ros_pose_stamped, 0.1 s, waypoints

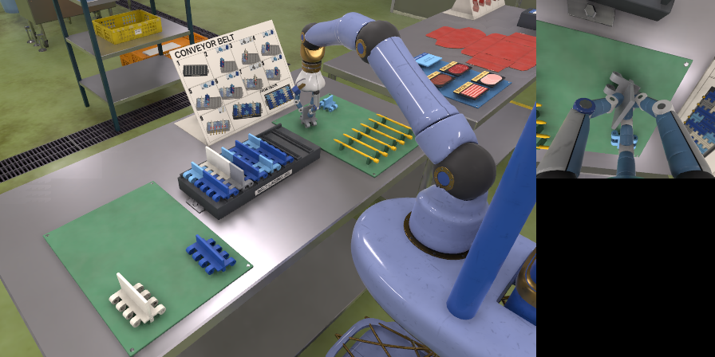R 639 -214 47, 0 0 -100, 95 -30 0, 1, tips 0 -11 146, 6 5 145, -5 5 145. Base. Camera -137 717 725, 56 -54 -62, -69 -72 0
pose: {position: {x: 0.6388, y: -0.2142, z: 0.0468}, orientation: {x: 0.806, y: 0.592, z: 0.000, w: 0.003}}
gripper: {position: 0.0013}
thumb: {thumb_x: 0.0000, thumb_y: -0.0112, thumb_z: 0.1458}
index: {index_x: 0.0060, index_y: 0.0049, index_z: 0.1448}
middle: {middle_x: -0.0050, middle_y: 0.0050, middle_z: 0.1446}
base: {forward: 0.0000, left: 0.0000, turn_left: 0.000}

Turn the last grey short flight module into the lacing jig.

pose: {position: {x: 0.6389, y: -0.2142, z: 0.0625}, orientation: {x: 0.806, y: 0.592, z: -0.005, w: -0.001}}
gripper: {position: 0.0156}
thumb: {thumb_x: 0.0000, thumb_y: 0.0106, thumb_z: 0.1324}
index: {index_x: -0.0153, index_y: -0.0098, index_z: 0.1266}
middle: {middle_x: 0.0157, middle_y: -0.0100, middle_z: 0.1277}
base: {forward: -0.0002, left: 0.0004, turn_left: 0.000}
